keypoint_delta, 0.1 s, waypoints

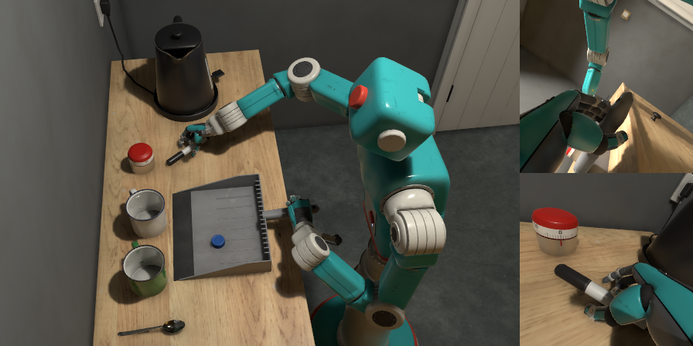R -189 1103 978, -40 82 -41, -72 0 70, 22, tips 10 9 82, 10 54 83, 4 29 49, -6 26 43, -14 25 40. L 94 1065 759, -8 78 63, 9 63 -77, 20, tips 9 -10 82, 14 -40 82, 2 -40 83, -8 -45 80, -19 -41 72. Camera 1916, 0 78 63, 100 0 0

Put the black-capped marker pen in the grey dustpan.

R501500500495500504504500496t500505500i500495500m500500500r500500501l500500499 L500500499500491513502509490t501484497i499509497m500503499r500500500l500500500
